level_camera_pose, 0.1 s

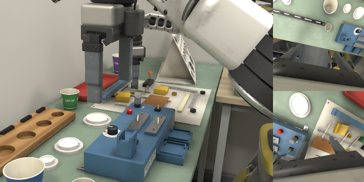R -6 317 1068, 1 100 -1, -34 1 94, 72. L -33 149 477, 0 100 0, 31 0 95, 110. Base. Camera 1261, 1 32 95, 100 -4 0
R499579517501600499466501594072 L492537369500600500531500595110 B500500500

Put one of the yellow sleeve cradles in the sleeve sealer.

R496579525501600499480501598072
